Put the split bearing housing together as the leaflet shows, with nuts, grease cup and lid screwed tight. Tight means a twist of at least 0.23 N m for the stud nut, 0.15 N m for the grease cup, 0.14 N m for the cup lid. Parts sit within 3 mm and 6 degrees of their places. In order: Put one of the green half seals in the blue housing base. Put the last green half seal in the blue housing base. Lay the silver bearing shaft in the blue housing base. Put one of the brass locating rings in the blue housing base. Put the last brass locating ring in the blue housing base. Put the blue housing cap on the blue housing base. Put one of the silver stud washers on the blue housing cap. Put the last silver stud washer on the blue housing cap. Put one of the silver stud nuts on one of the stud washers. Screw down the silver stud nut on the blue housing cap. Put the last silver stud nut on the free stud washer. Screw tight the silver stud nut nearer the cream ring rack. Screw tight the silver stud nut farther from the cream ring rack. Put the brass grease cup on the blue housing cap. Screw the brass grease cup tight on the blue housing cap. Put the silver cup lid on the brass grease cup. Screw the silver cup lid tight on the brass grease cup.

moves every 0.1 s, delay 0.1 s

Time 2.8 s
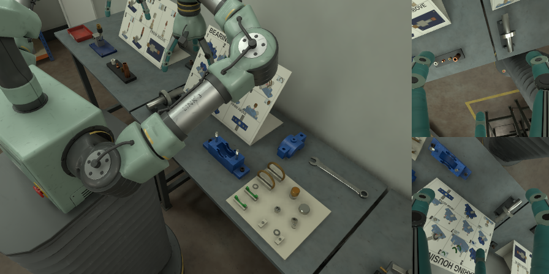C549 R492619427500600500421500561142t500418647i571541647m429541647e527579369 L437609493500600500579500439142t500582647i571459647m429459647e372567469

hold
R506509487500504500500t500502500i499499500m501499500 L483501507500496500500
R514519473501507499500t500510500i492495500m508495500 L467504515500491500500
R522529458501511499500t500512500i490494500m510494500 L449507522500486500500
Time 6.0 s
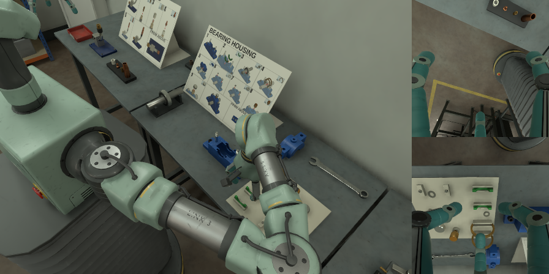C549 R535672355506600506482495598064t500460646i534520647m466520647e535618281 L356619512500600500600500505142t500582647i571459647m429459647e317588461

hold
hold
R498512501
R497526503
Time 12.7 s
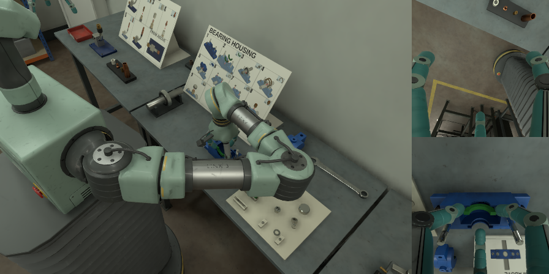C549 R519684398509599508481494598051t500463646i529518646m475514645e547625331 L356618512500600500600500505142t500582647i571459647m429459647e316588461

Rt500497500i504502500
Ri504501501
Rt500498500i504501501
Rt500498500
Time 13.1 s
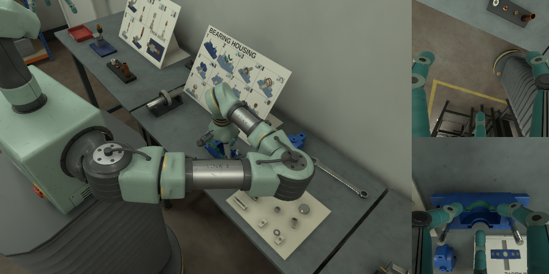C549 R519684398509599508481494598055t500461646i531519646m474515645e547625331 L356618512500600500600500505142t500582647i571459647m429459647e316588461

hold
Rt500501500
hold
Ri504501501
R500491498500499500500t500498500i506502501m494504501
R501474498499498500500i507503501m493504501
R502460496499490500500t500499500i504502500m493504501
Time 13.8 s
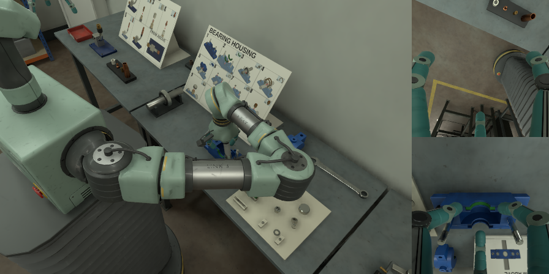C549 R519682398509599508481494598063t500459646i536520647m470518645e547624331 L356618512500600500600500505142t500582647i571459647m429459647e316588461

R504454492497477499500t500501500i499500500m496502501
R505460487496465499500i497499500
R506470484495458500500
R507481483494455500500
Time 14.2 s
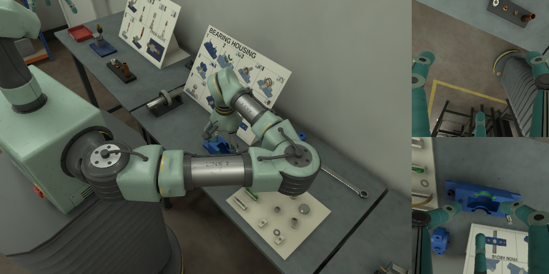C549 R520670396508599507457497590065t500460646i536521647m466520646e547617329 L355618512500600500600500505142t500582647i571459647m429459647e316588461

R507488483494454500500
R508492484495454500500
R507495484495454501500
R507496484496454501500e498489485
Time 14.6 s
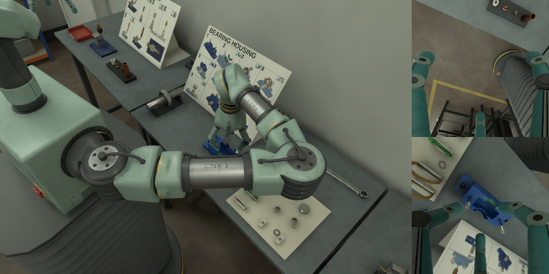C549 R523666390504600504416502554064t500460646i535520647m466520646e547611322 L356618512500600500600500505142t500582647i571459647m429459647e316588461

R507497484496453502500
R507498484497453502500
R507499484497453502500
R508499483498453502500
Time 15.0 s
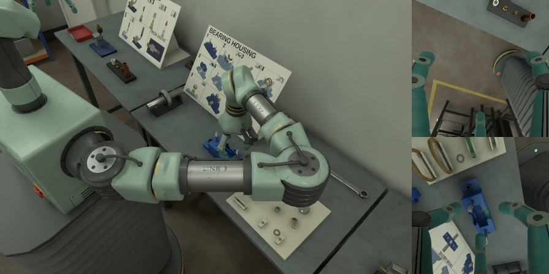C549 R525666385501600501400501505064t500460646i535520647m466520646e546608317 L356618512500600500600500505142t500582647i571459647m429459647e316588461

R508500482498453502500
R507500481498453503500
R507500481498454503500
R507501480499454503500
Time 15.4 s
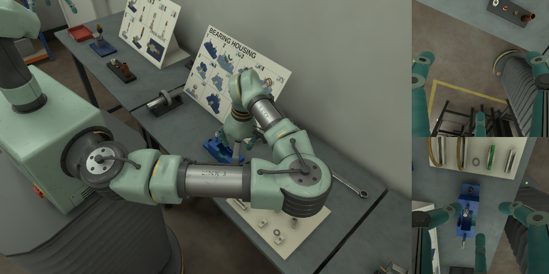C549 R527666380498600499408498461064t500460646i535520647m466520646e546608313 L356618512500600500600500505142t500582647i571459647m429459647e316588461

R508501480499454503500
R508503480500453504500
R509504479500453504500
R510506477500453504500
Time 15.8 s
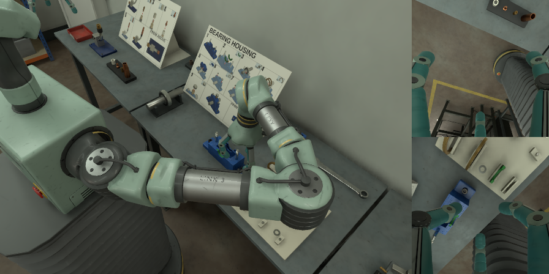C549 R530667374495600496444494417064t500460646i535520647m466520646e544608306 L356618512500600500600500505142t500582647i571459647m429459647e316588461

R511508474501453504500
R512512472501455504500
R513517469502458503500
R513519470502464502500
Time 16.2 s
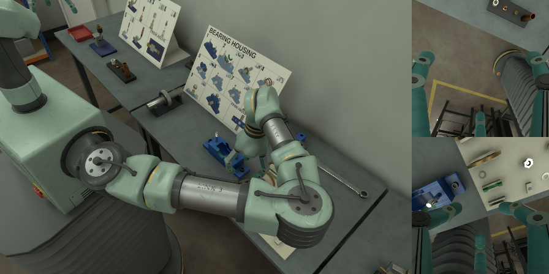C549 R534671365493600494491494401064t500460646i535520647m466520646e542610298 L356618512500600500600500505142t500582647i571459647m429459647e316588461

R511517474502471502500
R508512481501480501500
R505506489
hold
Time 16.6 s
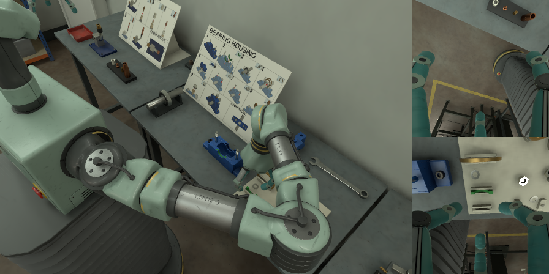C549 R537676358493600494517496402064t500460646i535520647m466520646e540613291 L356618512500600500600500505142t500582647i571459647m429459647e317588461

R500500498
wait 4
R499499499
hold
hold
R499513500
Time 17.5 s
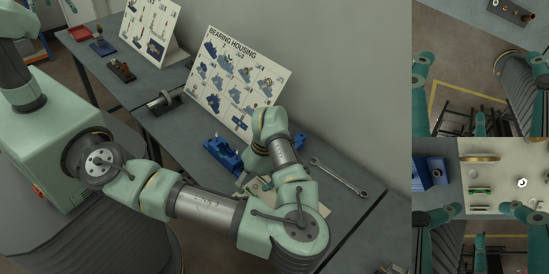C549 R537676358493600494518495402064t500460646i535520647m466520646e540613291 L356618512500600500600500505142t500582647i571459647m429459647e317588461

R499527500e502503505
R498538499
R498538499
R498532499
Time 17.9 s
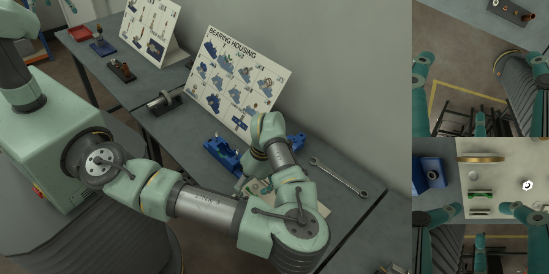C549 R537684358493600494519495402064t500460646i535520647m466520646e541615292 L356618512500600500600500505142t500582647i571459647m429459647e317588461

R499524498
R500515498
hold
hold
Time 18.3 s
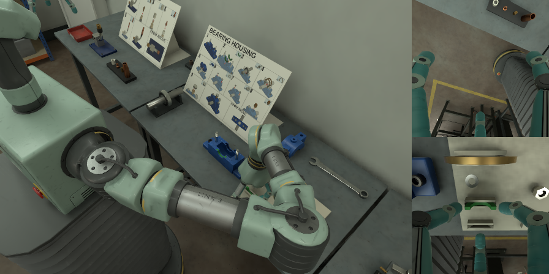C549 R537692358493600494518495402064t500460646i535520647m466520646e541616293 L356618512500600500600500505142t500582647i571459647m429459647e317588461

R499499499
hold
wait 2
Rt500504500i496498499m503498500
Rt500511500i489494499m510494500
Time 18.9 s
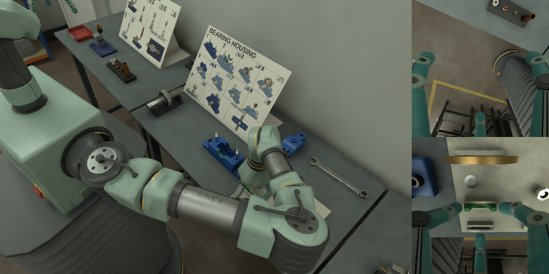C549 R536693358493600494518495402063t500461646i534520647m466519646e541617293 L356618512500600500600500505142t500582647i571459647m429459647e317588461

Rt500508500i493496500m507496500
Rt500503499i495497499m504498499
R500496499t500502499i496496498m502499499
R500481499t500505499i493494498m504498499
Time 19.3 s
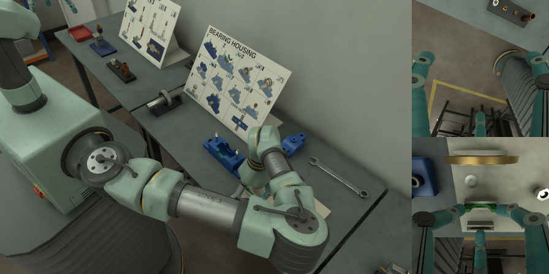C549 R536692358493600494518495402050t500466646i528518646m473515646e541617293 L356618512500600500600500505142t500582647i571459647m429459647e317588461

R500462500t500506499i495494499
R500443502
R498433506
R494436519499500501500
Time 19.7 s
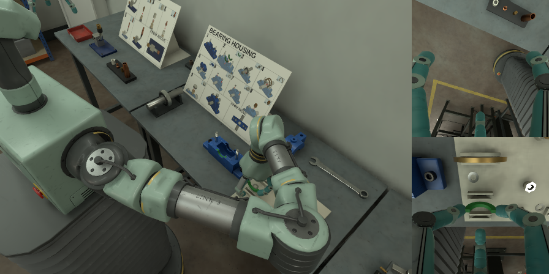C549 R537681359494600495518496402047t500466647i528518647m477514645e540615292 L356618512500600500600500505142t500582647i571459647m429459647e317588461

R488445534e511470539
R482462550498500502500e514469557
R477477560498500503500
R475490566498500503500
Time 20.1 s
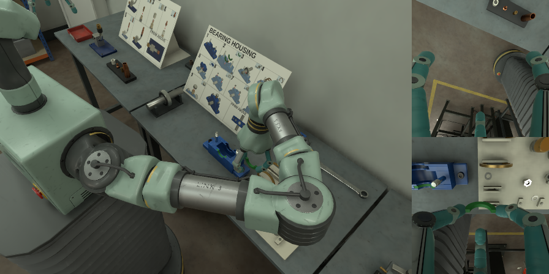C549 R532664372492599493518494402047t500466647i528518647m477514645e544604306 L356618512500600500600500505142t500582647i571459647m429459647e317588461

R475499567498500503500i496493498
R475509565498500503500
R476520559
R482532543
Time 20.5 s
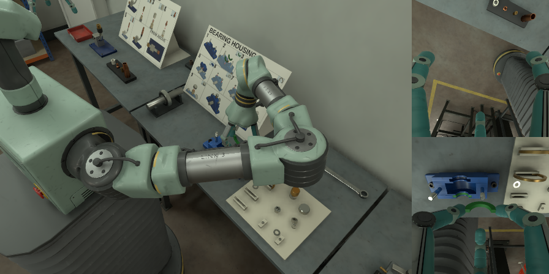C549 R524666393489599490519492402047t500466647i528518647m477514645e546602330 L356618512500600500600500505142t500582647i571459647m429459647e317588461

R489539526500500501500
R496537511
R499530504
R500519501
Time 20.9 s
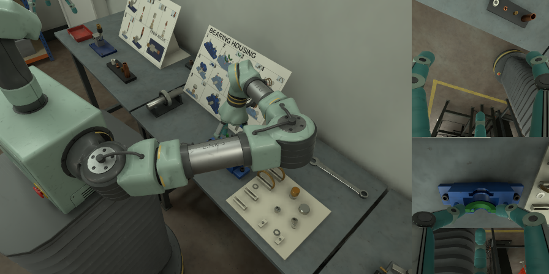C549 R521676400488599489519491402047t500466647i528518647m477514645e546607338 L356619512500600500600500505142t500582647i571459647m429459647e317588461

R500509500
hold
hold
hold
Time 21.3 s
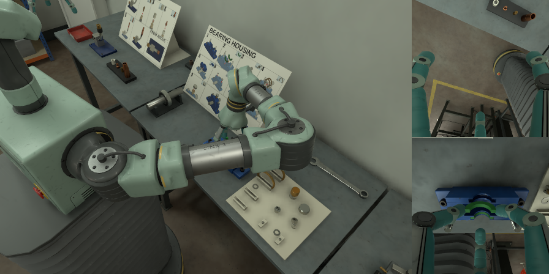C549 R521680401488599489519492402047t500466647i528518647m477514645e546610339 L355618512500600500600500505142t500582647i571459647m429459647e317588461

hold
hold
hold
R501499498
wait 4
R500501497501499499500
R500503496502499498500
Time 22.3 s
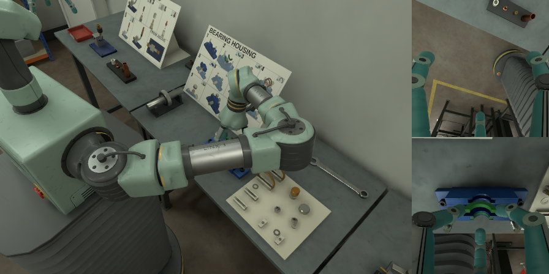C549 R522680401488599490519492402047t500466647i528518647m477514645e546610339 L356618512500600500600500505142t500582647i571459647m429459647e317588461

R500506496502498498500
R500507496502498498500
R499507497
R499507497501500499500
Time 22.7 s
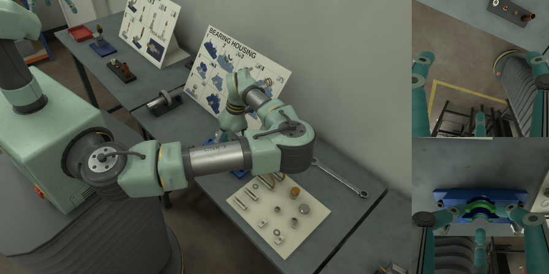C549 R522682400490599491521494402047t500466647i528518647m477514645e546610338 L356618512500600500600500505142t500582647i571459647m429459647e317588461

R500507498501500499500
R501506498
hold
hold
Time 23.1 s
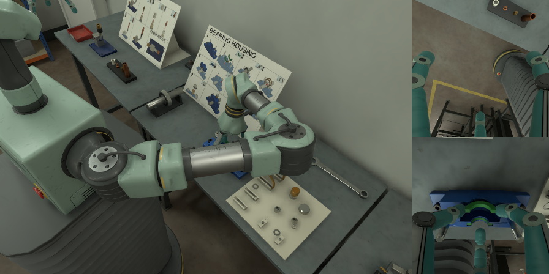C549 R522684400491599492521494402047t500466647i528518647m477514645e547612338 L356618512500600500600500505142t500582647i571459647m429459647e317588461

hold
Rt500503500i498496500
Rt500501500i500500501
Rt500498500i501501500m499501500
Rt500497500i503501500m497502500
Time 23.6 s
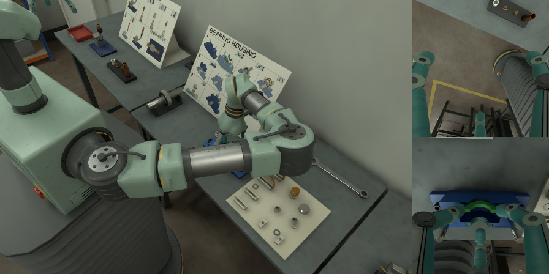C549 R522684400491599492521494402048t500465647i528518647m477514645e547612338 L355618512500600500600500505142t500582647i571459647m429459647e317588461

Rt500496500i504502500m496502500
hold
Rt500497500i504502500m498501500
Rt500497500
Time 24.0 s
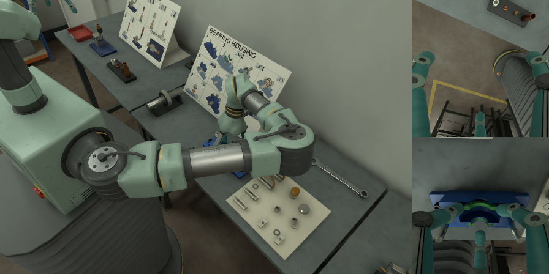C549 R522684400491599492521494402054t500462647i531520646m473516645e547612338 L356618512500600500600500505142t500582647i571459647m429459647e317588461

Ri503501500
Ri503501500
hold
hold
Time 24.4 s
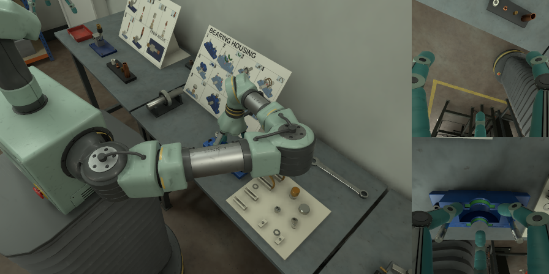C549 R522684400491599492521494402057t500461646i533520646m473516645e547612338 L356618512500600500600500505142t500582647i571459647m429459647e317588461

R500483499t500508500i494495500m502499501
R498466500t500511500i491494500
R493449505500503500500t500507500i492494500
R485445512500507499500t500505500i496497500m502499500
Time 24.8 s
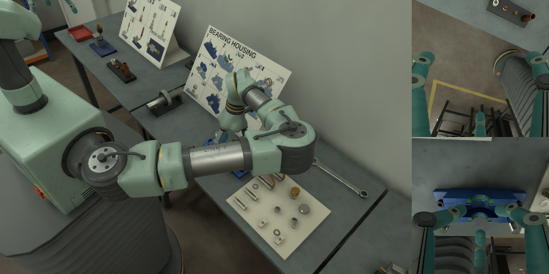C549 R521677400491599492520494402044t500470647i526515646m474515646e546608337 L356618512500600500600500505142t500582647i571459647m429459647e317588461

R473453525500512498500m502499500
R463467537500517497500t500505499i496498499m506496499
R455483546500520497500t500501500i498499500m501499500
R451493550500522497500t500499500i500500501
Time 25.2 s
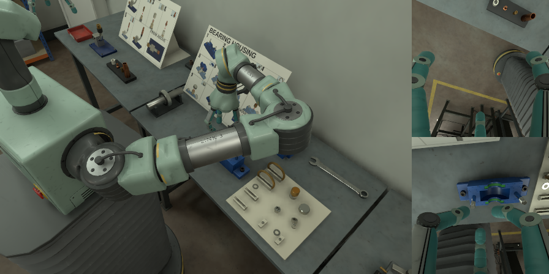C549 R511664410493600494504494400036t500474646i523513646m478513646e543602349 L355618512500600500600500505142t500582647i571459647m429459647e317588461

R450499550500523497500i501501501
R450501548500524498500
R452503548501524498500
R453505548501524497500
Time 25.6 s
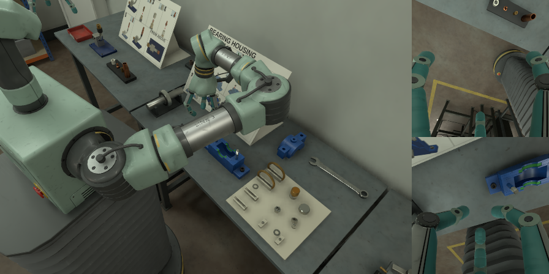C549 R496665426495600495478494403039t500472646i524514647m476513646e536603369 L356618512500600500600500505142t500582647i571459647m429459647e317588461

R453505549502523497500
R453505549502523497500
R452504550502523498500
R453503550502524498500
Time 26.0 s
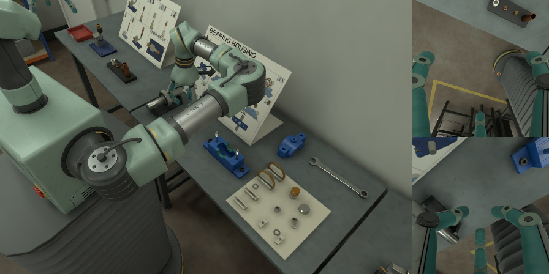C549 R481667443497600497454496411039t500472646i524514647m476513646e524605387 L356618512500600500600500505142t500582647i571459647m429459647e317588461

R454502548502523498500
R457502545502522498500
R462501540502519498500
R468500534502517498500
